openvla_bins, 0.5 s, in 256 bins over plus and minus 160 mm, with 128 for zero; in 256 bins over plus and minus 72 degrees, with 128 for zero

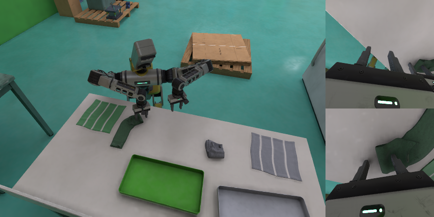R -151 62 1305, -9 70 71, -90 24 -36, 63. L 91 -1 1235, 0 68 74, -93 27 -24, 50. Base. Camera 1822, 0 -68 -74

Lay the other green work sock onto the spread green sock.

115 135 127 128 128 128 51 128 128 128 128 128 128 115 128 128 128
